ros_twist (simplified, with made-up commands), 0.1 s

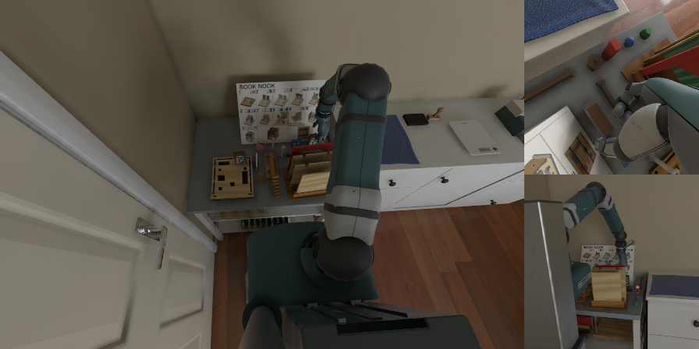R 655 -126 894, 57 16 -80, -77 -21 -60, 23, tips 15 35 124, 23 72 100, 5 74 105. Base. Head -3 61. Camera 5 169 1651, 48 -3 -88, -6 -100 0

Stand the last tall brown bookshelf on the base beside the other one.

twist: {linear: {x: 0.007, y: -0.032, z: -0.049}, angular: {x: -0.01, y: -0.04, z: -0.65}}
gripper: {position: 0.023}
thumb: {thumb_x: 0.000, thumb_y: 0.000, thumb_z: 0.000}
index: {index_x: 0.000, index_y: 0.000, index_z: 0.000}
middle: {middle_x: 0.000, middle_y: 0.000, middle_z: 0.000}
cmd_vel: {linear: {x: 0.000, y: 0.000}, angular: {z: 0.00}}
head: {pan: 0.00, tilt: 0.00}
